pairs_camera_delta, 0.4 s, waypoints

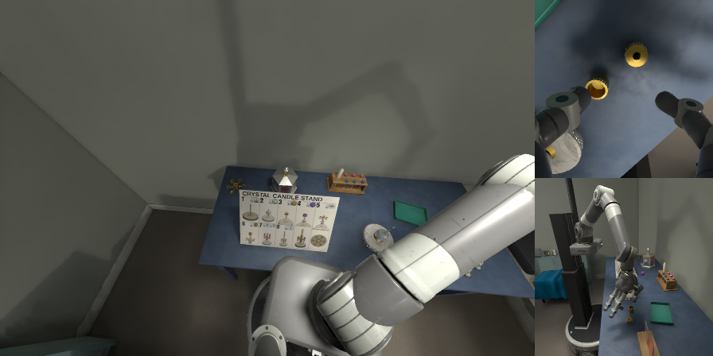R 758 288 780, -1 60 80, 46 72 -53, 65, tips 0 -45 175, 30 124 157, 0 43 178, -30 122 159. Base. Camera 905, 0 -60 -80

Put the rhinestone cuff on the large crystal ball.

position x=+31 y=+21 z=+18 rotation rx=+0.3 ry=+0.6 rz=-0.4 grip=+1 thumb thumb_x=+0 thumb_y=+0 thumb_z=+0 index index_x=+0 index_y=+0 index_z=+0 middle middle_x=+0 middle_y=+0 middle_z=+0 ring ring_x=+0 ring_y=+4 ring_z=-4 | base forward=+0 left=+0 turn_left=+0.0
